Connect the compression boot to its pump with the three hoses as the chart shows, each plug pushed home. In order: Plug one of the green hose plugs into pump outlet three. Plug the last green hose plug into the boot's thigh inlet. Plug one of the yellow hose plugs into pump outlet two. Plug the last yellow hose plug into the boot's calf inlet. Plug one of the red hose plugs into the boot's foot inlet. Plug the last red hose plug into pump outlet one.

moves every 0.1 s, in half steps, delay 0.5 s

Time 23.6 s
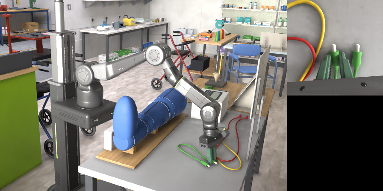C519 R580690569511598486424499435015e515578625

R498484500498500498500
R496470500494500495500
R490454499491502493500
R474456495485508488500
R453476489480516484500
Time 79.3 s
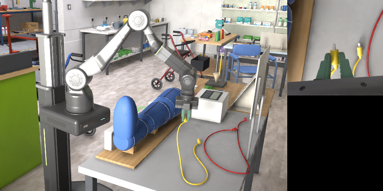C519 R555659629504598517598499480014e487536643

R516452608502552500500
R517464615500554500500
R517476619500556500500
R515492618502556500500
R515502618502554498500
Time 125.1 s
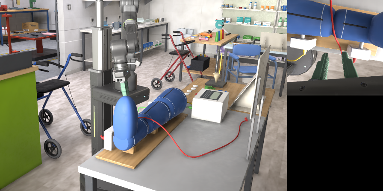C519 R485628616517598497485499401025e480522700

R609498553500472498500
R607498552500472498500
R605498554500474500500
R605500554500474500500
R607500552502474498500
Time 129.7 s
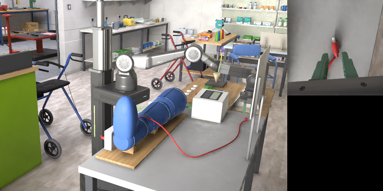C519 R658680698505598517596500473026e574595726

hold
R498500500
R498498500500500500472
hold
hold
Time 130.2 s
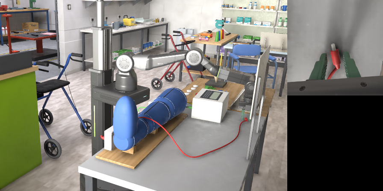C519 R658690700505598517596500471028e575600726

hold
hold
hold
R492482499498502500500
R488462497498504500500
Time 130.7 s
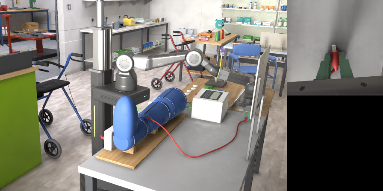C519 R658690700505598517596500471014e575600726

R483436494500506498500
R479418494500506500500
R475406493500506500500
R471406491500508500500
R462406484500510500500
R448408478502512502500
R431416470502516502500
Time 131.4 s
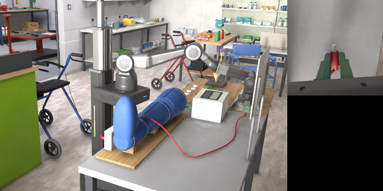C519 R655678699506599516595499467014e572587726

R416428460500520500500
R404438455500522500500
R401444453500522502500
R399446452500522502500
R399446452500524500500
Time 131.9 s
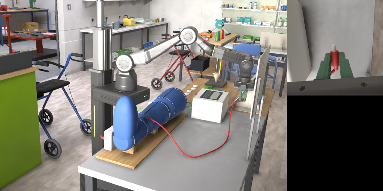C519 R643654694508598516590500457014e561562725

R400448455500524500500
R402448457500522502500
R398448460500524502500
R393450466500524502500
R388456475500526502500
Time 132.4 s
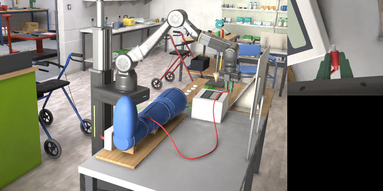C519 R616638682512598514579499439014e540540721

R386464489500528502500
R386472509498528502500
R388482530498528504500
R392490546500528504500
R395498557500528504500
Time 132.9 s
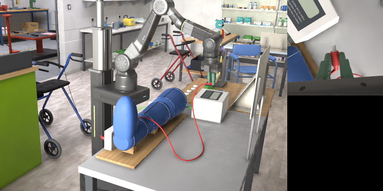C519 R588625672514598511563500422014e519524722

R398502565500528504500
R400504569500526504500
R399504571500526504500
R407508578500528504500
R429516591500530502500
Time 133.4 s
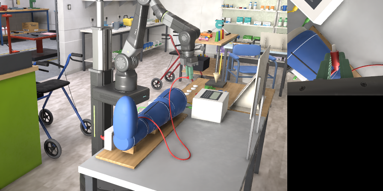C519 R558621680515599506539499408014e496513734

R460526602500532502500
R498534604502532502500
R529540602502528500500
R553542597502524498500
R568542590502522496500
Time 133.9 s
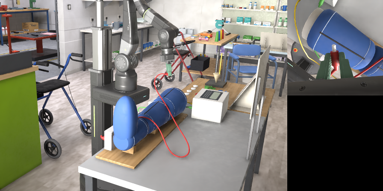C519 R535623699513599501516499401014e477509748

R573540587502522496500
R575540585502522498500
R577542583500522498500
R580546579500520496500
R579554569502518496500
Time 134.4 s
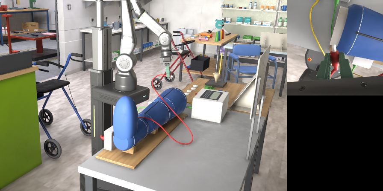C519 R541634728513599497487499401014e474509752

R577564553502516496500
R569574528500512496500
R562582507500508498500
R553584494500506498500
R544582489
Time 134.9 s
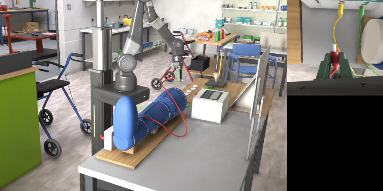C519 R561647750514599494468499405014e501513758

R534572488
R526560487500500498500
R517540490
R507524495
R502510498
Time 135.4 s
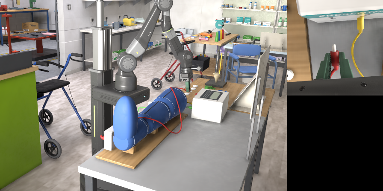C519 R577668752515599493461499408014e530527764

hold
R498500498
hold
hold
R498498500
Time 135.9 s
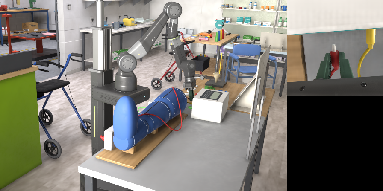C519 R581679751515599493461499408014e541535765

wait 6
R504500496
R511500493
R517502492
R521502490
R521500490
R517498490
R515498490
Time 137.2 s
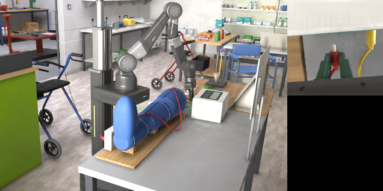C519 R582679750515599493461499408014e541535764

R517498492
R515498492
R515498494
R513500493
hold
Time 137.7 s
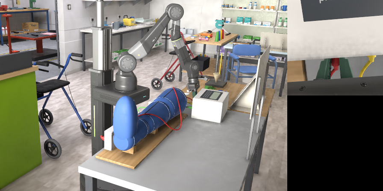C519 R588680748515599493461499408014e544537762

R502500496
R500500498
R496498500
R494498499500500498514
R494498499500500498511
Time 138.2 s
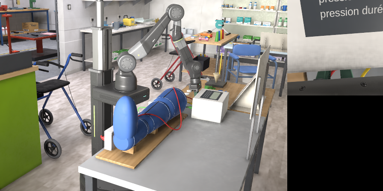C519 R590680747515599493461499408014e545538762

hold
R494498499
hold
hold
hold
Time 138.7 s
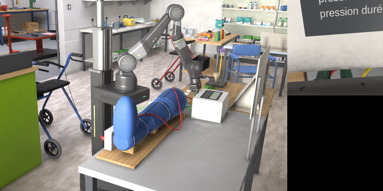C519 R590680747516598493461500408014e544538762

hold
R494488501
R487472505
R477450509
R468430513
R454418517
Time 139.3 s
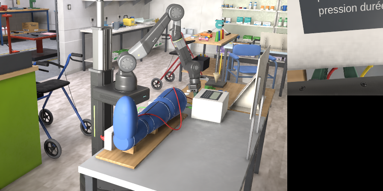C519 R589680747516598493461500408025e544537762

R441416524
R435420525
R433430523
R446448516
R465468510
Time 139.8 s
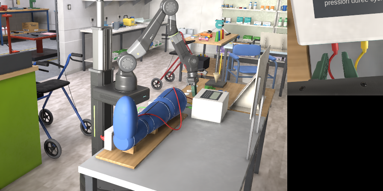C519 R582665750516598493461500408025e529526762

R483486506500500502500
hold
hold
hold
hold
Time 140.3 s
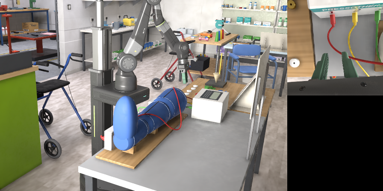C519 R567649755517598493461500408025e506515762

hold
R500500498
hold
R500500498
hold
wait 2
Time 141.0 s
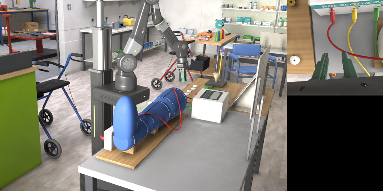C519 R567648756516598493461499408025e506515762

hold
hold
hold
hold
hold
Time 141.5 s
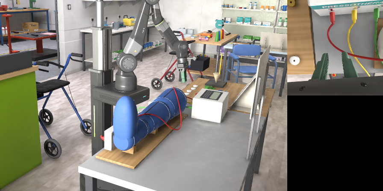C519 R567648756516598493461499408025e506515762

hold
hold
hold
hold
hold
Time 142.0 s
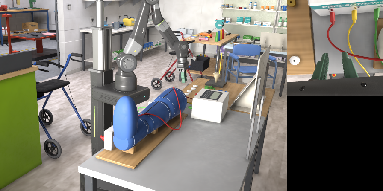C519 R567648756516598493461499408025e506515762

done
